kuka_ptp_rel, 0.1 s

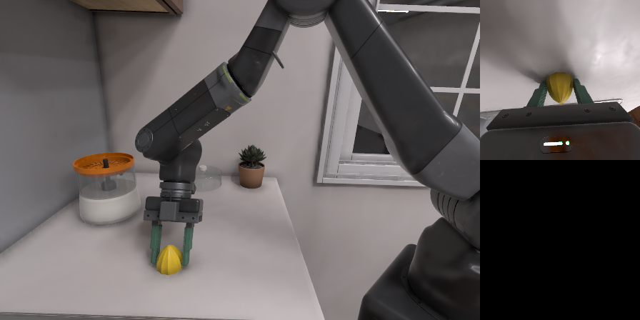R joints -36 52 76 30 61 -116, 466 341 17, -31 31 -90, -71 -71 1, 52. Torso joints 531. Camera 58 527 370, 71 -64 -31, -66 -75 3

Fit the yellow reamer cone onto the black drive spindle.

PTP_REL {A1 -0.06, A2 -1.38, A3 -0.10, A4 -0.46, A5 1.00, A6 1.09}
GRIP(42.1)
